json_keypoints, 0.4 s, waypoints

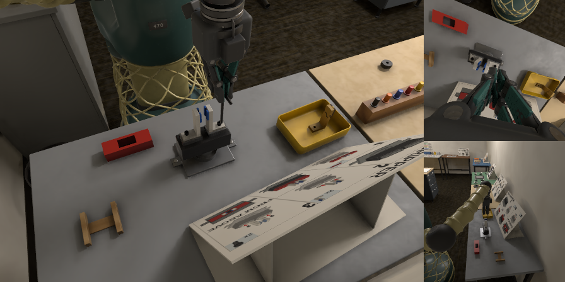R 687 47 210, 0 1 -100, -14 99 1, 4. Camera 1069 -88 601, -55 17 -81, 30 96 0
{"arm": {"points": [686.3, 46.0, 330.2, 688.5, 35.1, 210.1, 685.1, 58.9, 210.3]}}

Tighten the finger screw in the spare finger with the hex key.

{"arm": {"points": [701.5, 34.2, 335.4, 705.1, 25.9, 215.3, 700.0, 45.6, 215.5]}}
